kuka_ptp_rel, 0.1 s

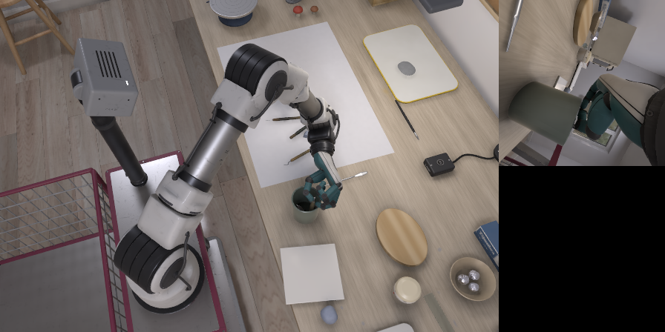R joints -37 56 -8 100 -38 92 79, 666 -18 101, -79 -55 -27, 57 -82 0, 0, tips 17 35 106, 19 55 108, 7 44 65, -10 42 58. Camera 437 -449 1153, 9 49 -87, 96 -28 -6

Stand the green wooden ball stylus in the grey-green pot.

GRIP(0.6)
SET_thumb({thumb_x -0.9, thumb_y -2.4, thumb_z 1.8})
SET_index({index_x -1.0, index_y 2.0, index_z 1.0})
